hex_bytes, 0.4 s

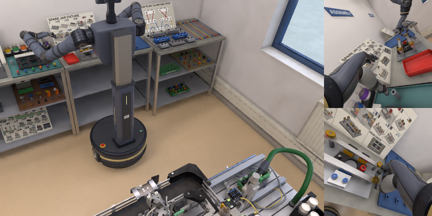R -440 1160 2151, 0 100 0, -45 0 89, 9, tips 10 30 125, 20 64 126, 6 45 69, -10 42 62, -22 41 56. L -853 1104 2039, 33 86 38, -56 50 -66, 96, tips 15 12 123, 21 -106 124, 4 -106 125, -13 -107 122, -28 -104 102. Base. Camera 1247, 5 65 76, 100 -8 0

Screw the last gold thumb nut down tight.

800800800800800800DEC80B74A8277E38B3823800800800800800800800800800800800800800800800000800800800800800800800800800800800800800800800800800800
